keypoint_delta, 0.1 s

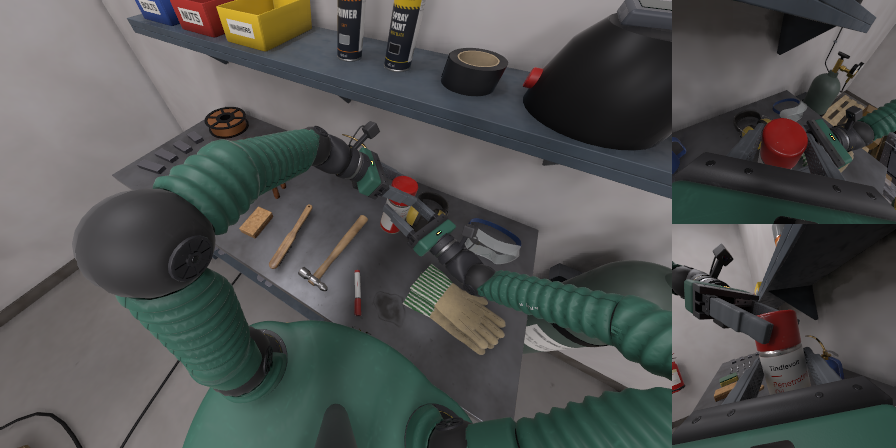R 167 471 387, -59 -6 80, 81 0 59, 65. L 174 416 386, 84 54 7, 11 -4 -99, 65. Base. Head 21 56. Camera 1541, 0 83 56, 100 0 0

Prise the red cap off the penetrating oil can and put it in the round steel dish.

R500500500507499506492499495 L502488506496501502498508482
